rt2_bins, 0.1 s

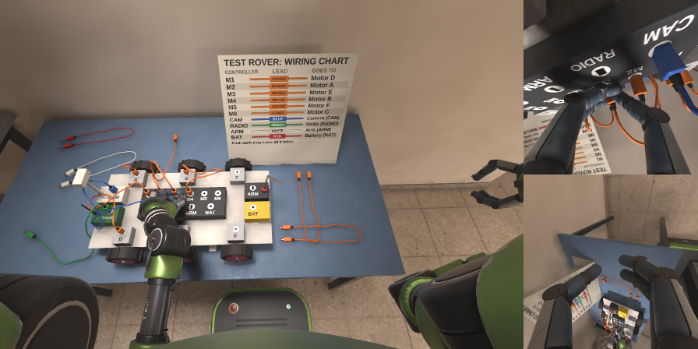R 374 -558 1086, 41 19 -89, -90 -4 -42, 24, tips 0 -22 145, 12 20 147, -12 20 146. L 444 265 931, 73 -2 -69, 32 90 31, 0, tips 0 10 145, 12 6 141, -12 -10 145. Base. Head -1 60. Camera 97 -4 1647, 50 -1 -87, -3 -100 0

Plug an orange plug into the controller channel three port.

0 128 128 128 128 128 128 206 128 128 128 128 128 128 128 128 128 128 128 128 128 128 128 255 128 128 128 128 128 128 128 128 128 128 128 128 128 128
